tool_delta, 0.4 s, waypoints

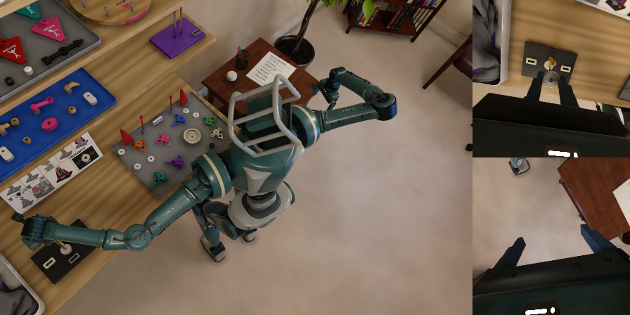R 616 1327 1022, 0 100 0, -40 0 92, 110. L -483 1314 318, -15 98 14, 67 0 75, 30. Base. Camera 1553, 13 88 46, 99 -15 0

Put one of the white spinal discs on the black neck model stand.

L497500511500500500470 B500500500
